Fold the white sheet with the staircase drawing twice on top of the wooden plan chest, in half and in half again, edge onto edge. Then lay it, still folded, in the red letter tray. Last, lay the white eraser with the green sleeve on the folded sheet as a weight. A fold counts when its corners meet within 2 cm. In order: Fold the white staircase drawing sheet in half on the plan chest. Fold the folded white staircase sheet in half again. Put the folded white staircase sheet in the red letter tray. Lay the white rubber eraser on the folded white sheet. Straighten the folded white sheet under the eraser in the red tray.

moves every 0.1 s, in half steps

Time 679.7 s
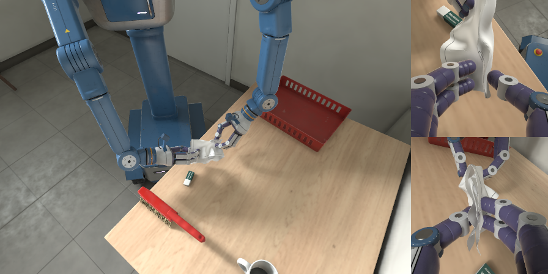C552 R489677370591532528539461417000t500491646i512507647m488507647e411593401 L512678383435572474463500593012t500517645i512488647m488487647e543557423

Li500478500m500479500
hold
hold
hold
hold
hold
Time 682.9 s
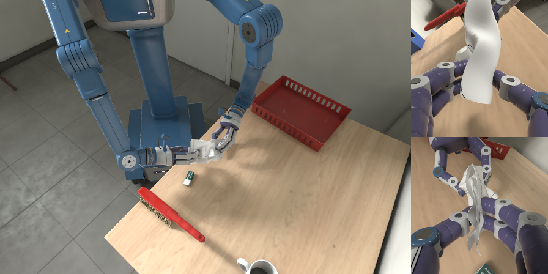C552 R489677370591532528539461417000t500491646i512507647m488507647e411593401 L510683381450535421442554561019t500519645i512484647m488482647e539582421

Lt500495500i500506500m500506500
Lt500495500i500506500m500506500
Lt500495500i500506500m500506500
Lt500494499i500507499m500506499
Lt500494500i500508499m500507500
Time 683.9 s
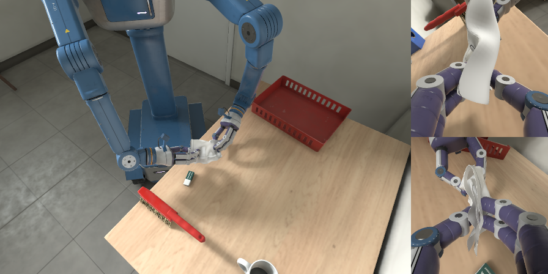C552 R489677370591532528539461417000t500491646i512507647m488507647e411593401 L510683381450535421442554561003t500515647i512495648m488494648e539582421

Lt500486495i500508495m500507496
Lt500486495i500510495
Lm500508496
hold
hold
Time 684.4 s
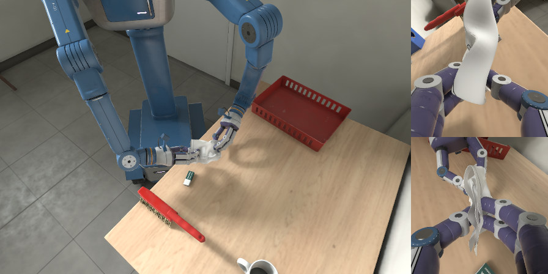C552 R489677370591532528539461417000t500491646i512507647m488507647e411593401 L510683381450535421442554561000t500511646i512494648m488494647e539582421

hold
Rt500510495i500493497m500494497
Rt500494499i500509500m500509500
Rt500477500i500522500m500522500
Rt500474500i500523500m500528500
Rt500478499i500521499
Rt500490499m500512499 L500498504
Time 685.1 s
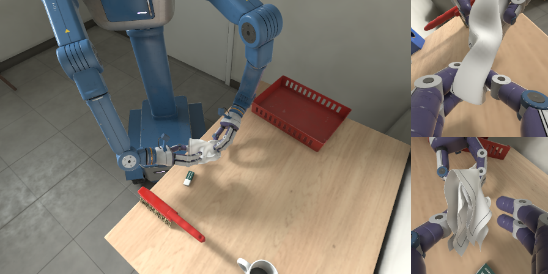C552 R489677370591532528539461417046t500466646i512529647m488531647e411593401 L510683381450535421442554561000t500510646i512494648m488494647e539582421

hold
Ri500503500
hold
hold
R468482509
R444474507500502500500 L500498502500502498500
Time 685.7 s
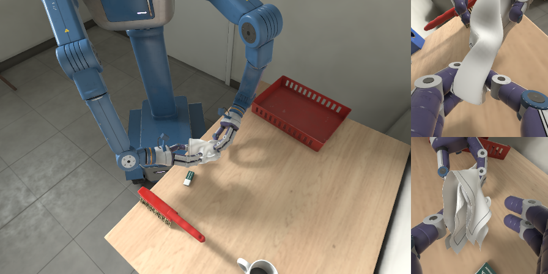C552 R487676370591532528539461417056t500463645i512536647m488536647e410591400 L510683381450535421442554561000t500510646i512494648m488493647e539582421

R446476513508508502500 L504496498492510490500
R466488521518514502500 L510496496484518484500
R482496524524518504500 L514496494480522480500
R490498526528520506500 L514496492480524478500
R492500528528522506500 L512494492480526478500
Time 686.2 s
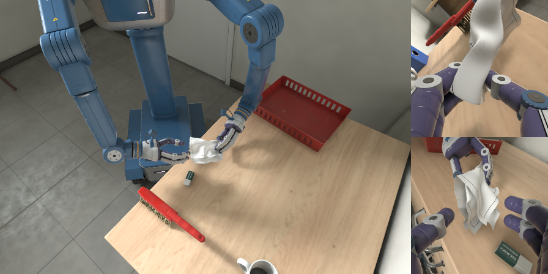C552 R478674372593531521530473408056t500463645i512536647m488536647e408582396 L512683379444532424457567560000t500510646i512494648m488493647e540582423

R494502528528522504500 L512494494480526480500
R494502528528522504500 L512496494480524480500
R494502524526520504500 L512498492480524480500
R496500516516512502500 L512500490480524480500
R498498510 L514502490480524478500
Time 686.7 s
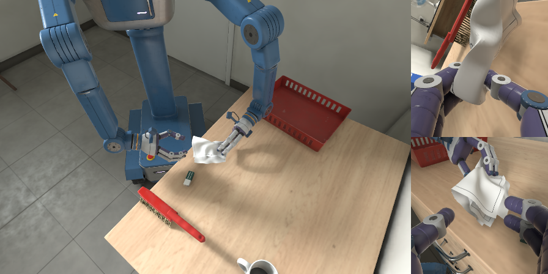C552 R476676377594531510511499401056t500463645i512536647m488536647e410579396 L515682376432530433487585552000t500510646i512494648m488493647e541584424

R500496506 L514504492480524478500
R500496506500500500500 L514504490480524478500
L514506490482524480500
L514508492482524480500
L514508492480522480500
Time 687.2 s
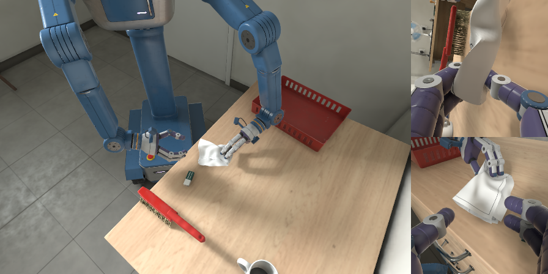C552 R476676378594531510511499401056t500463645i512536647m488536647e410579396 L519684373423532444514593535000t500510646i512494648m488493647e539589424

L512506492482520480500
L506502496488514486500
L502498502
hold
hold
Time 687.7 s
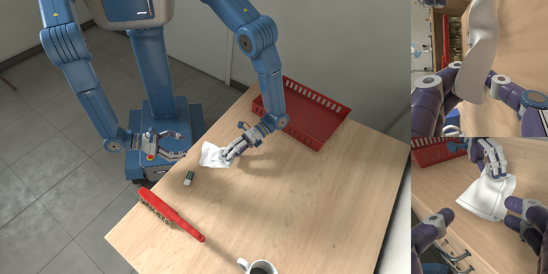C552 R476676378594531510511499401056t500463645i512536647m488536646e410579396 L520686372421535450526594524000t500510646i512494648m488493647e539591425

R530504518498494496500
R561514531496490492500
R575522537494488492500
R571526535494490492500
R554528529
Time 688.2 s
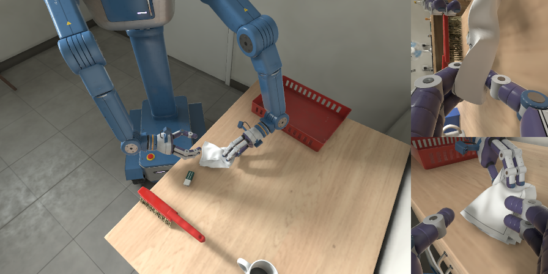C552 R490681384595527517519495402056t500463645i512536647m488536646e415589401 L520686372421535449526594524000t500510646i512494648m488493647e539591425

R534530521
R514522510500500500500
R504514506
R498508502
R496504504
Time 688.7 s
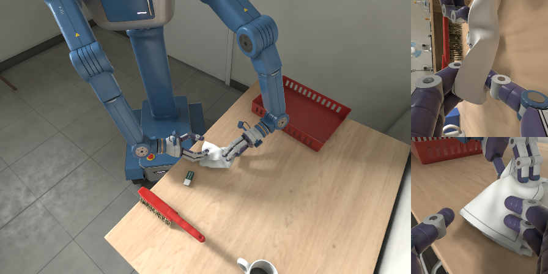C552 R495688385595526518520495402056t500463645i512536647m488536646e415599406 L520686372421535449526594524000t500510646i512494648m488493647e539591425

R496500506
hold
hold
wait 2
R498494508
R498498506
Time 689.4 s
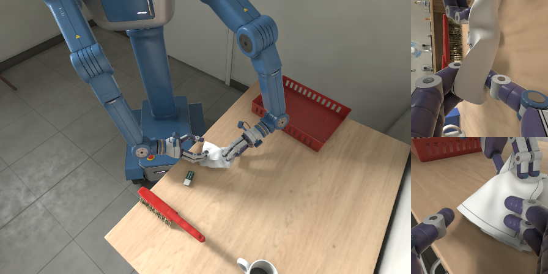C552 R495689385595526518520495402056t500463645i512536647m488536646e415601407 L520686372421535449526594524000t500510646i512494648m488493647e539591425

R496500504
R496500504
R496498504
R496498506
R496496506
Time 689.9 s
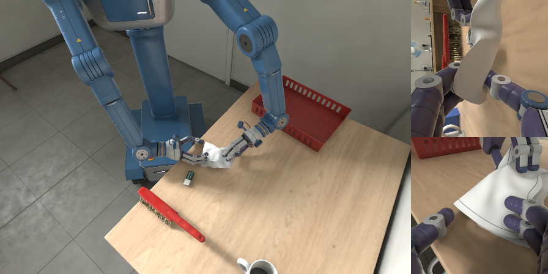C552 R495691384595526518520495402056t500463645i512536647m488536646e413605408 L520686372421535449526594524000t500510646i512494648m488493647e539591425

R496496506
R496488510
R496486510m500502501
hold
hold
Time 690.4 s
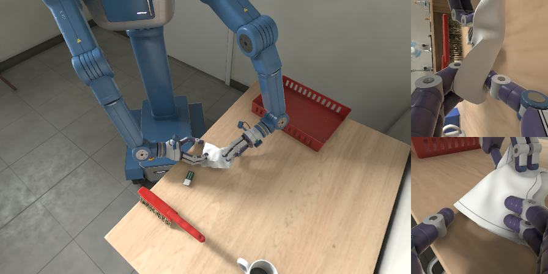C552 R495691384595526518520495402056t500463645i512536647m488536647e413605408 L520686372421535449526594524000t500510646i512494648m488493647e539591425

hold
Rm500501500
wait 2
L498494504t500492496i500507497m500506497
L498490504t500500498i500498498m500497499
L500486504t500508499i500489499m500490499
L502486504t500510500i500487499m500488500
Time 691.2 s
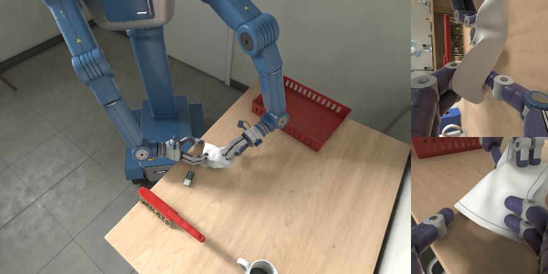C552 R495691384595526518520495402056t500463645i512536647m488536647e413605408 L520684372421535449526594524009t500514645i512489646m488488646e539590424

L506490502t500509500i500488500m500490500
Rm500500499 L512492500t500504500i500494500m500495500
L520494498i500498500
L530494494
L540494487
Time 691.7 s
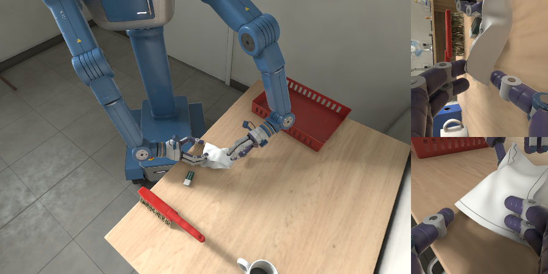C552 R495691384595526518520495402056t500463645i512536647m488536646e413605408 L526684369421535450526594524022t500521645i512481646m488481646e540591426

L548494485
L540492489
Rm500500501 L530492494
L522488496498500500500
L506488506500502502500
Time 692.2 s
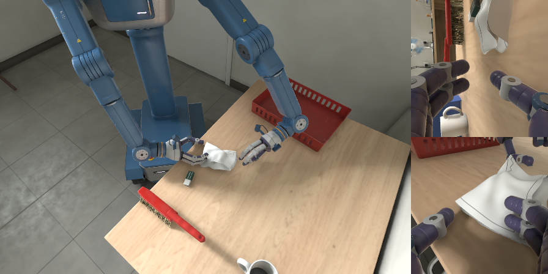C552 R495691384595526518520495402056t500463645i512536647m488536647e413605408 L536683365420534450526594523022t500521645i512481646m488481646e539602432

Rm500499500 L492488512
hold
hold
hold
hold
R492476508
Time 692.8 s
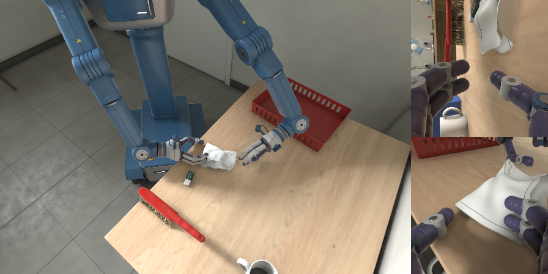C552 R495691384595526518520495402056t500463645i512536647m488536647e413605408 L536683365420534451525594524022t500521645i512481646m488481646e539604433

R484462504
R470448498502502500500
R456444493
R448450485504502500500
R444460481506502502500
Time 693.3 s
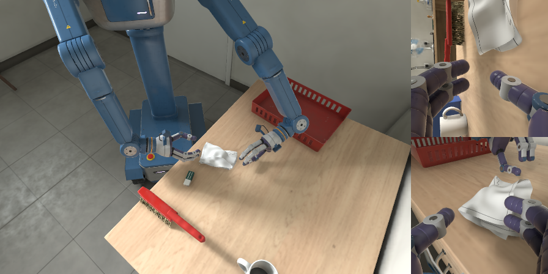C552 R486681381595527516517496402056t500463645i512536647m488536647e413589400 L536683365420534451525594524022t500521645i512481646m488481646e539604433

R452470485506502502500
R466476489504502500500
R480484496
hold
hold
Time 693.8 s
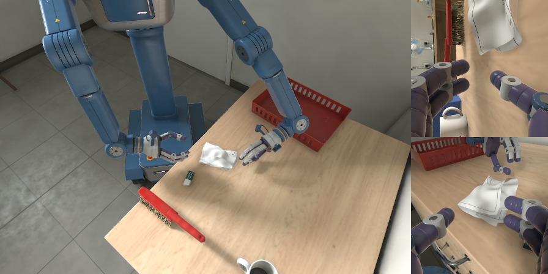C552 R478676377595527515516499401056t500463645i512536647m488536647e409583396 L536683365420534451525594524022t500521645i512481646m488481646e539604433

hold
hold
L492498522512490504500
L498484510516486504500
L502472502520486504500
L500470504526486506500
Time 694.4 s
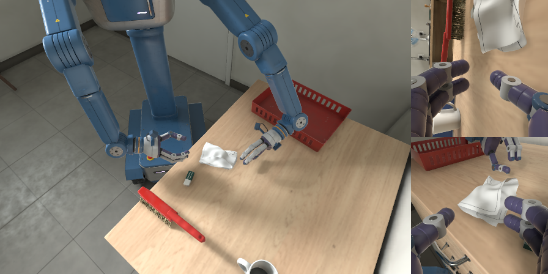C552 R478676377595527515516499401056t500463645i512536647m488536647e409583396 L536682365423536448520592535022t500521645i512481646m488481646e541596429

L498474512532484507500
L500472512532486503500
L500470512534488501500
L502468512536488497500
L500466512536490493500
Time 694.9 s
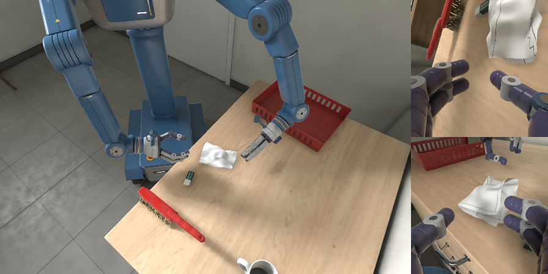C552 R478677377595527515516499401056t500463645i512536647m488536647e409583396 L536676367428549451510577563023t500521645i512481646m488481646e547576427

L500466512536492491500
L500468512534492487500
L500468514532492483500
L498470514530494478500
L496472516528496474500
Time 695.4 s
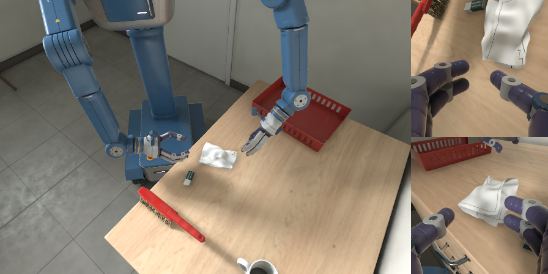C552 R478677377595527515516499401056t500463645i512536647m488536647e409583396 L536669370439571463512554583023t500521645i512481646m488481646e550556430

L494476516524496470500
L494482518519496468500
L494486518515498466500
L494490520511500466500
L496492516506500474500
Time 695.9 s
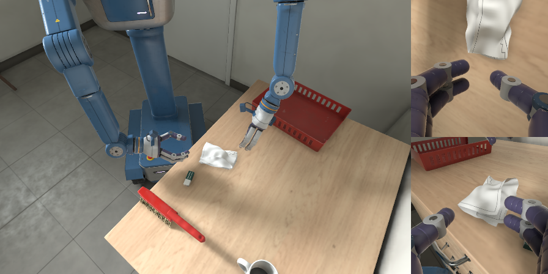C552 R478677377595527515516499401056t500463645i512536647m488536647e409583396 L534666373464590475523535591023t500521645i512481646m488481646e548541432

L500494512502500486500
hold
hold
L502496506
hold
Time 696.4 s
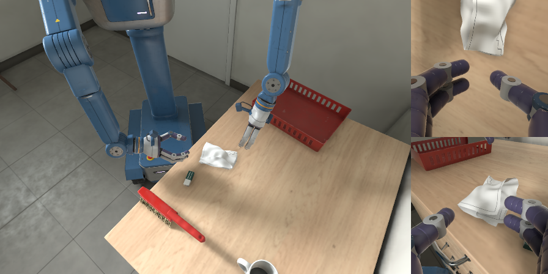C552 R478677377595527515516499401056t500463645i512536647m488536647e409583396 L534665374469592476525533591023t500521645i512481646m488481646e547539432

hold
L504500510502498498500
L512510520504496492500
L523524536506494484500
L531536548504492478500
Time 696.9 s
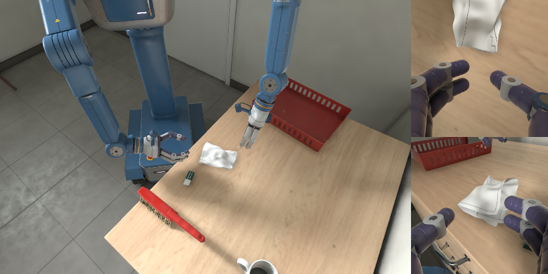C552 R478677377595527515516499401056t500463645i512536647m488536647e409583396 L536668377475594477525529592023t500521645i512481646m488481646e547540432

L533540555500492476500
L529534552490488476500
L515526540482492476500
L492516528478494480500
L468502517472496494500
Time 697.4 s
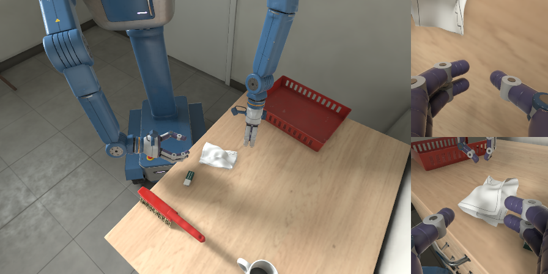C552 R478677377595527515516499401056t500463645i512536647m488536647e409583396 L541680386496594466524534591023t500521645i512481646m488481646e550546432

L452492509468498507500
L446486507470500514500
L450484507474500516500
L462486507482500514500
hold
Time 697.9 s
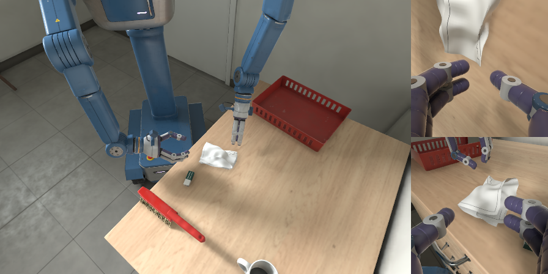C552 R478676377595527515516499401056t500463645i512536647m488536647e409583396 L528678386489583445518556581023t500521645i512481646m488481646e551550432

L496494506
hold
hold
L498518490
L492540476
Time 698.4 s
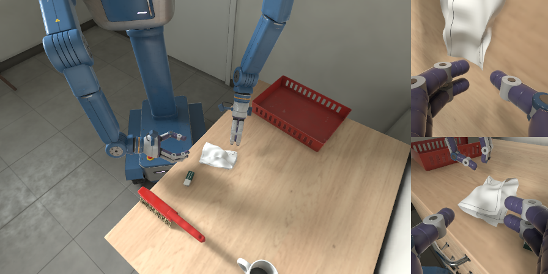C552 R478676377595527515516499401056t500463645i512536647m488536647e409583396 L528679385488582444518557580023t500521645i512481646m488481646e549552430

L488546472
L488540476
R500494506500500500500 L492528482
L494520488
L498510496
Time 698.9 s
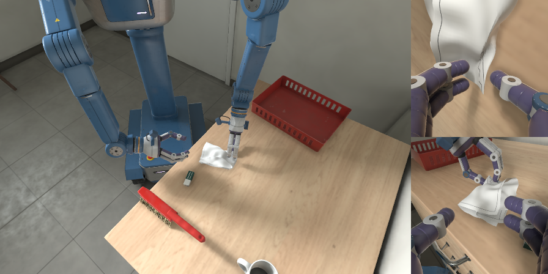C552 R478676377595528515516500401056t500463645i512536647m488536647e409583396 L525689378488582444518557580023t500521645i512481646m488481646e537560418

R500496504
hold
hold
hold
hold
Lt500495500i500505500m500504500
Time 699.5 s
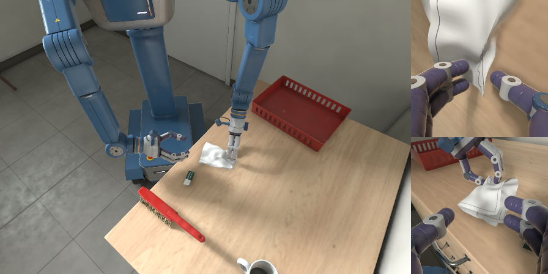C552 R478676377595527515516500401056t500463645i512536647m488536647e409583396 L525690378488582444518557580023t500521645i512481646m488481646e537561417

hold
Lt500495500m500504500
Lt500495500i500505500m500504500
Lt500495500i500505500m500504500
Lt500495500i500505500m500504500
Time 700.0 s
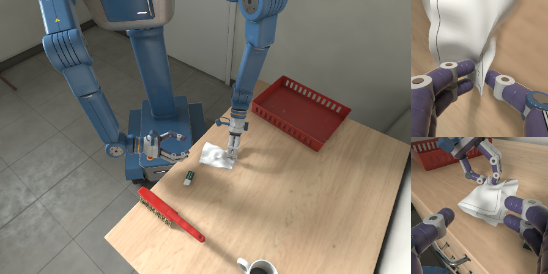C552 R478676377595527515516500401056t500463645i512536647m488536647e409583396 L525690378488582444518557580009t500513645i512488647m488487646e537560417

Lt500495500i500505500m500504500
Lt500495500i500505500m500504500
Lt500495500i500505500m500505500
Lt500495500i500506500m500505500
Lt500494500i500507500m500506500
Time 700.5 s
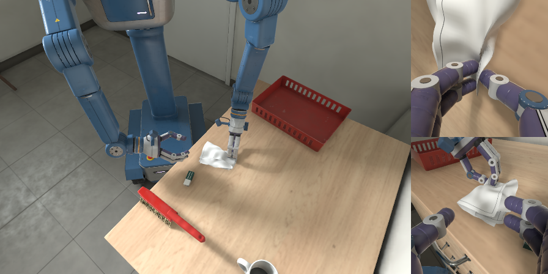C552 R478676377595527515516500401056t500463645i512536647m488536647e409583396 L525690378488582444518557580000t500508647i512492648m488491648e537560417

Lt500498499i500508499m500507499
Li500505498m500508499
Lt500493497i500507497m500505498
Lt500489496i500508496m500505497
Lt500487495i500510496m500507496
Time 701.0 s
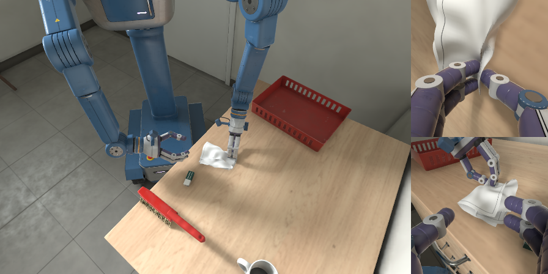C552 R478676377595527515516500401056t500463645i512536647m488536647e409583396 L525690378488582444518557580000t500509647i512494648m488492648e537560417

hold
Lt500488495
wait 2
R480472502 L502486502496500502500
R460448499 L506472502492498502500
R442434497 L510460500486496502500
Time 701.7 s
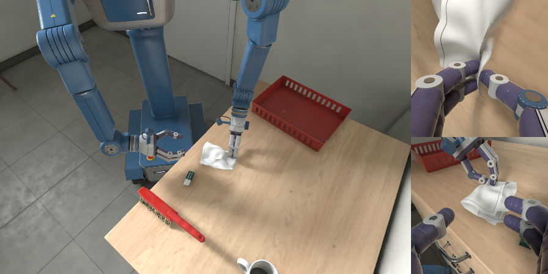C552 R474672377595528515516499401056t500463645i512536647m488536647e408577395 L526688377487580442517559579000t500509647i512493649m488492648e539559419

R428432499 L514452500482496504500
R414440499 L526448498482494504500
R406452501 L540448495484492502500
R400458502 L552450493486488502500
R402464502 L558456495488486502500
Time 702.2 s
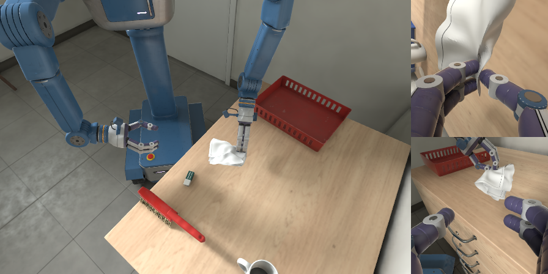C552 R451658376595527515515499401056t500463645i512536647m488536647e392562389 L534675375490571430510571570000t500509647i512493649m488493648e550553431

R406466501 L564460495490486500500
R414468501 L566464495492486500500
R426472501 L564466497492486500500
R440478501 L556470499492488500500
R466488503 L534482501
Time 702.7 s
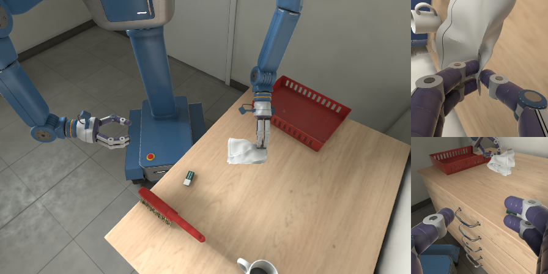C552 R431650375595527515516499401056t500463645i512536647m488536647e372554389 L550666372498565424501576565000t500509647i512493649m488493648e561552446

hold
hold
hold
L502494508
hold
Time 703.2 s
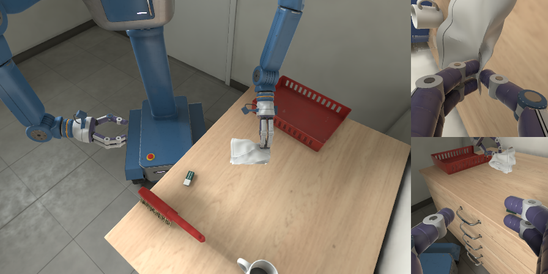C552 R429650375595527515516500401056t500463645i512536647m488536647e371554389 L551666372499564423501577564000t500509647i512493649m488493648e561552447

L516492510500490500500
L542490515498476498500
L562486521496468498500
L570486525496464498500
L568486527496462498500
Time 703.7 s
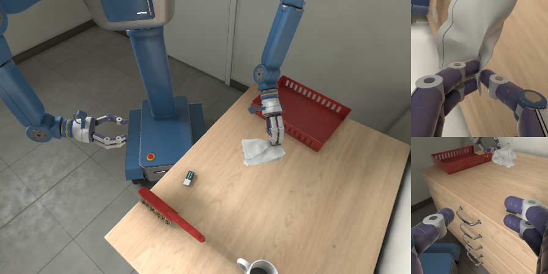C552 R429650375595527515516500401056t500463645i512536647m488536647e371554389 L562664375515563423488578561000t500509647i512493649m488493648e564553453

L563488531498460498500
L559490535500460500500
L555492539500462500500
L553494543500462498500
L553494545500460498500
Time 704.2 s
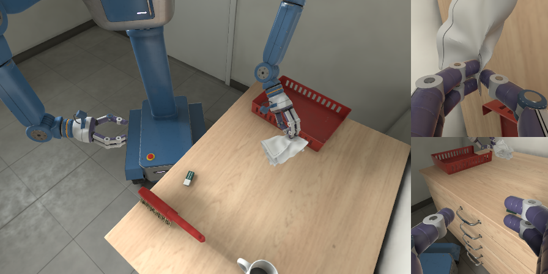C552 R429650375595527515516500401056t500463645i512536647m488536647e371554389 L577664383540561432468579553000t500509647i512493649m488493648e566554458

L553494543500460500500
L551492541500462500500
L551492541502462498500
L551494543502462498500
L549496541502462500500
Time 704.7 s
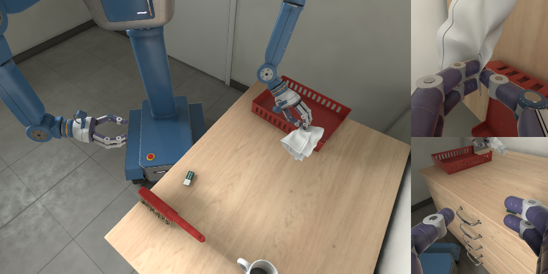C552 R429650375595527515516500401056t500463645i512536647m488536647e371554389 L591664393562561451452579538000t500508647i512493649m488493648e566554458

L549494541500462500500
L547496545500462500500
L545498551502462500500
L543502561502462500500
L541506575502462498500
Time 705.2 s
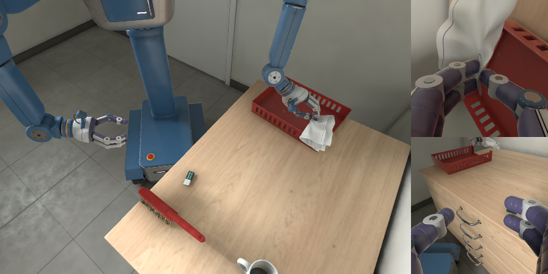C552 R429650375595527515516500401056t500463645i512536647m488536647e371554389 L602665404574562474441579520000t500508647i512493649m488493648e565554455

L537512585502462498500
L531516590500462500500
L519524590500466502500
L507536590502474504500
L493548588502482506500
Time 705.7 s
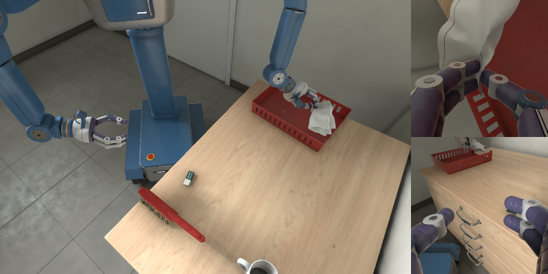C552 R429650375595527515516500401056t500463645i512536647m488536647e371554389 L608672426578563498437578501000t500508647i512493649m488493648e567559458

L483556578502488508500
L475556562500494510500
L471552548500496510500
L471542532500498508500
L476530520
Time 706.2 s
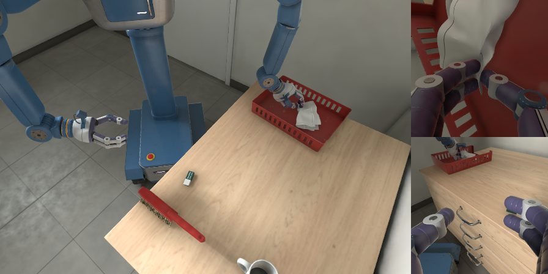C552 R429650375595527515516500401056t500463645i512536647m488536647e371554389 L602687441573568503432573497000t500508647i512493649m488493648e564566450

L484518514502500504500
hold
hold
hold
hold
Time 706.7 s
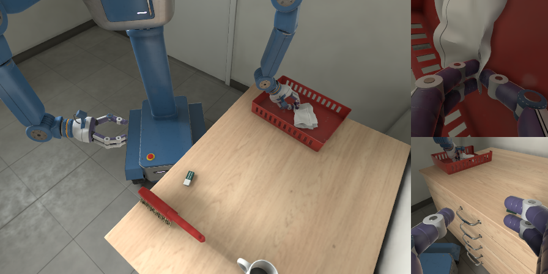C552 R429650375595527515516500401056t500463645i512536647m488536647e371554389 L599690442572569503431572497000t500508647i512493649m488493648e562568447

hold
L502496504
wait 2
L502494504t500491496i500508496m500505497
L502490504t500502498i500497498m500496499
L500486506t500514499i500485498m500485499
L496484506t500519499i500482498m500482499
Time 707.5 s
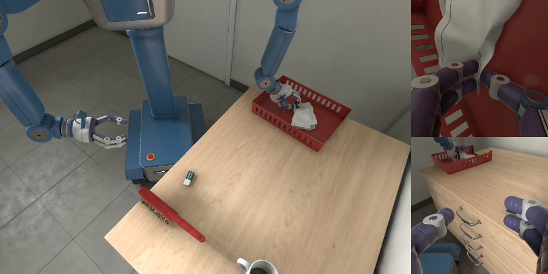C552 R429650375595527515516500401056t500463645i512536647m488536647e371554389 L599688442572570503431572497005t500512646i512490647m488488647e563567449

L488480506i500484500m500485500
L480472504m500492500
L468462505
L464458507i500499500
L478468508
